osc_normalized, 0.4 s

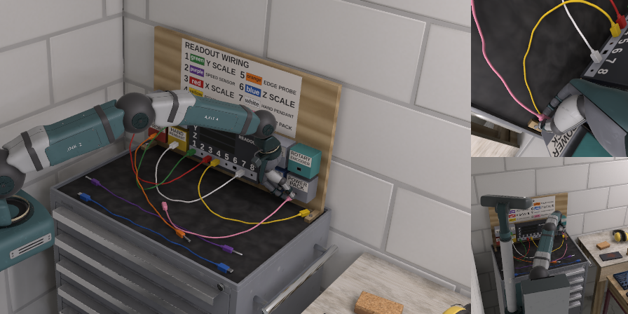R 725 -347 70, 23 -71 -67, 21 70 -68, 1, tips 12 28 125, 18 49 120, 5 40 64. Base. Camera -689 -1315 1118, 68 56 -48, 66 -75 6

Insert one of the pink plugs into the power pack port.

[0.018, -0.004, 0.004, 0.000, 0.000, 0.000, 1.00, 0.000, 0.000, 0.000, 0.000, 0.000, 0.000, 0.000, 0.000, 0.000, 0.000, 0.000, 0.000]
